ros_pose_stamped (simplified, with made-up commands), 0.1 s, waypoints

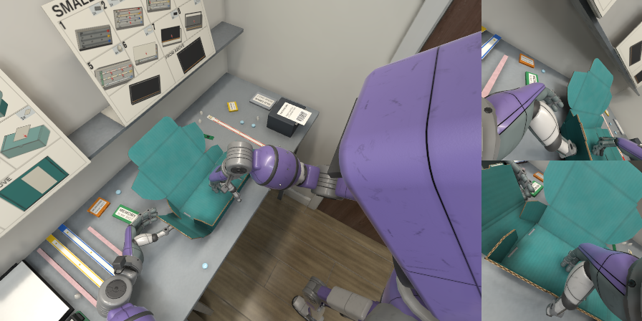R 510 -69 881, -32 -1 -95, 94 7 -32, 75, tips 15 1 125, 21 93 125, 4 89 125, -12 84 122. L 596 130 921, -8 -96 -28, -96 0 27, 73, tips 14 -1 124, 21 -89 125, 4 -89 125, -13 -90 122. Base. Camera 253 192 1620, 34 -44 -83, -79 -62 0
right_pose: {position: {x: 0.5101, y: -0.0688, z: 0.8813}, orientation: {x: -0.674, y: -0.721, z: 0.114, w: 0.116}}
right_gripper: {position: 0.0754}
right_thumb: {thumb_x: 0.0149, thumb_y: 0.0007, thumb_z: 0.1248}
right_index: {index_x: 0.0208, index_y: 0.0932, index_z: 0.1250}
right_middle: {middle_x: 0.0038, middle_y: 0.0890, middle_z: 0.1253}
right_ring: {ring_x: -0.0121, ring_y: 0.0840, ring_z: 0.1221}
left_pose: {position: {x: 0.5957, y: 0.1301, z: 0.9214}, orientation: {x: 0.620, y: -0.507, z: 0.337, w: 0.495}}
left_gripper: {position: 0.0728}
left_thumb: {thumb_x: 0.0143, thumb_y: -0.0014, thumb_z: 0.1239}
left_index: {index_x: 0.0213, index_y: -0.0894, index_z: 0.1251}
left_middle: {middle_x: 0.0038, middle_y: -0.0890, middle_z: 0.1253}
left_ring: {ring_x: -0.0128, ring_y: -0.0895, ring_z: 0.1217}
base: {forward: 0.0000, left: 0.0000, turn_left: 0.000}

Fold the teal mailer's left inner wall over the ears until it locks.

right_pose: {position: {x: 0.5032, y: -0.0708, z: 0.8680}, orientation: {x: -0.670, y: -0.718, z: 0.139, w: 0.125}}
right_gripper: {position: 0.0713}
right_thumb: {thumb_x: 0.0153, thumb_y: 0.0028, thumb_z: 0.1244}
right_index: {index_x: 0.0208, index_y: 0.0879, index_z: 0.1259}
right_middle: {middle_x: 0.0038, middle_y: 0.0896, middle_z: 0.1253}
right_ring: {ring_x: -0.0121, ring_y: 0.0838, ring_z: 0.1220}
left_pose: {position: {x: 0.6066, y: 0.1288, z: 0.9197}, orientation: {x: 0.599, y: -0.492, z: 0.351, w: 0.525}}
left_gripper: {position: 0.0827}
left_thumb: {thumb_x: 0.0163, thumb_y: 0.0032, thumb_z: 0.1238}
left_index: {index_x: 0.0212, index_y: -0.0933, index_z: 0.1250}
left_middle: {middle_x: 0.0038, middle_y: -0.0935, middle_z: 0.1252}
left_ring: {ring_x: -0.0127, ring_y: -0.0940, ring_z: 0.1216}
base: {forward: 0.0000, left: -0.0002, turn_left: 0.000}
